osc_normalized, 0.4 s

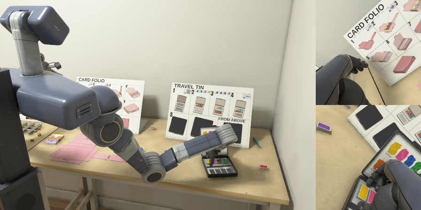R 545 -380 26, 8 7 -99, 81 58 11, 24, tips 15 19 124, 15 73 125, 6 44 73, -10 40 64, -22 40 57. L 427 420 238, 0 0 -100, -97 -25 0, 96, tips 15 12 123, 21 -106 124, 4 -106 125, -13 -107 122, -28 -104 102. Base. Camera -427 -725 695, 79 49 -37, 53 -85 -2

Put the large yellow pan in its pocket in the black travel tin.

[-0.009, 0.008, 0.092, -0.004, 0.006, 0.008, 0.47, 0.000, 0.000, 0.000, 0.000, 0.000, 0.000, 0.001, -0.001, 0.008, 0.000, -0.001, 0.008, 0.001, -0.004, 0.015, 0.000, 0.000, 0.000, 0.000, 0.000, 0.000, -1.00, 0.000, 0.000, 0.000, 0.000, 0.000, 0.000, 0.000, 0.000, 0.000, 0.000, 0.000, 0.000, 0.000, 0.000, 0.000, 0.000, 0.000, 0.000]
